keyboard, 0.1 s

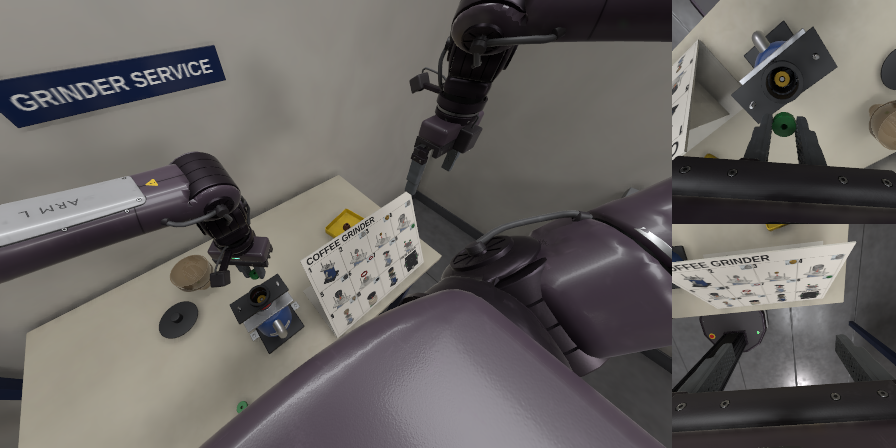R 192 288 365, 0 100 0, 79 0 62, 110. L -195 489 252, -1 100 0, -100 -1 7, 24. Base. Camera 752, 0 77 64, 100 0 0

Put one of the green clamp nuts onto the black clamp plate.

L> d14 f6 w1 q6 x24
